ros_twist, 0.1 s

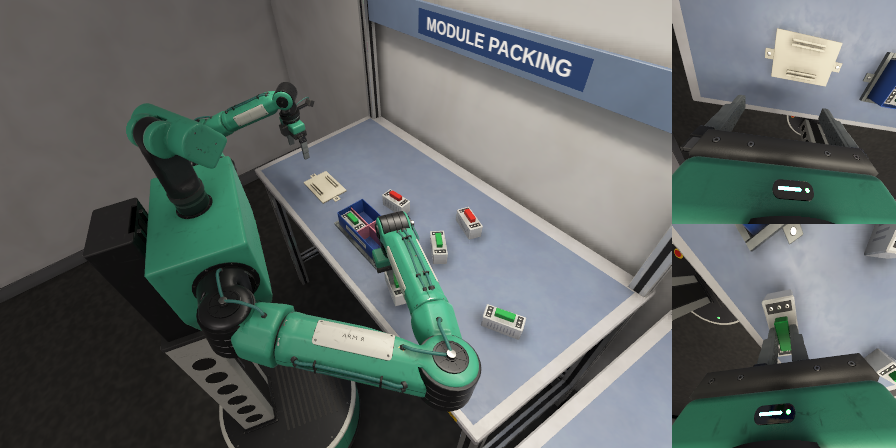R 470 -102 951, 0 0 -100, 100 -9 0, 17. L 354 503 1052, 0 0 -100, 24 -97 0, 110. Base. Camera 241 -691 1844, 11 69 -71, 94 -30 -15

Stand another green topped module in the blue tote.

right_twist: {linear: {x: -0.006, y: 0.027, z: 0.194}, angular: {x: 0.00, y: 0.01, z: 0.32}}
right_gripper: {position: 0.000}
left_twist: {linear: {x: 0.000, y: 0.000, z: 0.000}, angular: {x: 0.00, y: 0.00, z: 0.00}}
left_gripper: {position: 0.110}
cmd_vel: {linear: {x: 0.000, y: 0.000}, angular: {z: 0.00}}
